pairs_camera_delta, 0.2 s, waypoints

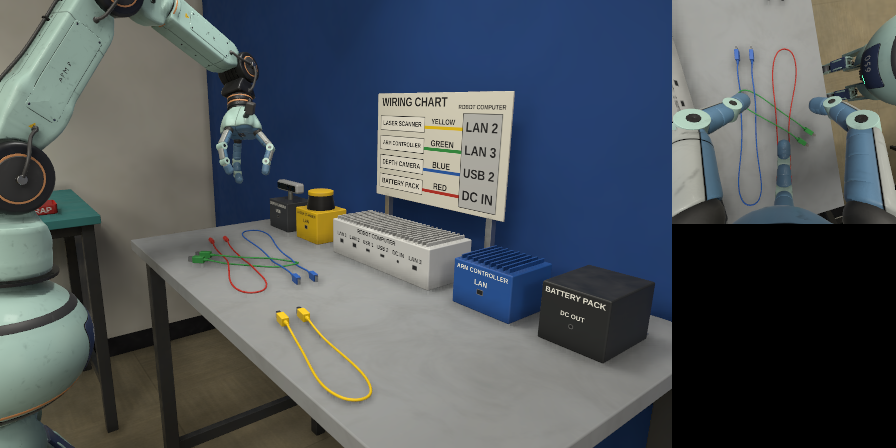R -212 -119 1133, 8 98 -21, -99 10 9, 72, tips 0 -51 147, 35 20 147, -35 20 147. Base. Camera 381, 0 -97 -24

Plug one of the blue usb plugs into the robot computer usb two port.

position x=+44 y=+40 z=+7 rotation rx=-6.0 ry=-9.2 rz=+1.8 grip=-22 thumb thumb_x=+0 thumb_y=+11 thumb_z=+0 index index_x=-11 index_y=-6 index_z=+0 middle middle_x=+11 middle_y=-6 middle_z=+0 | base forward=+0 left=+0 turn_left=+0.0
